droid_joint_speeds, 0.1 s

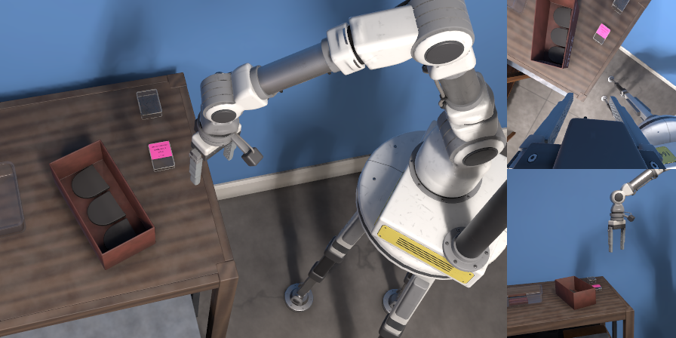R joints -40 23 -5 102 -1 54 54, 405 273 270, 4 -3 -100, -30 -95 2, 70. Torso joints 395. Camera 107 865 1485, 17 -45 -88, -86 -50 9

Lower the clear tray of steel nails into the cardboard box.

[0.30, 0.37, -0.14, -0.30, 0.06, -0.08, -0.08, 0.12, 0.000]
